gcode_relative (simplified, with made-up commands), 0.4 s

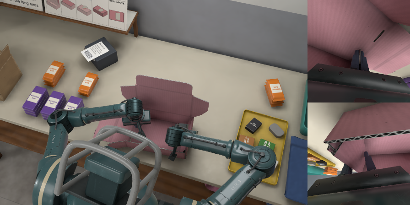R 464 -112 45, 56 -12 -82, -5 98 -18, 32. L 459 105 17, 22 8 -97, -37 93 0, 2. Base. Camera -224 -235 1305, 52 20 -83, 32 -95 -3

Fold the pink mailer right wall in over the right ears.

T1 G91 G1 X0.0 Y-0.4 Z0.3 A0.0 B-0.1 C-0.1 S19.4
T2 G91 G1 X0.0 Y0.0 Z0.0 A0.0 B0.0 C0.0 S0.2
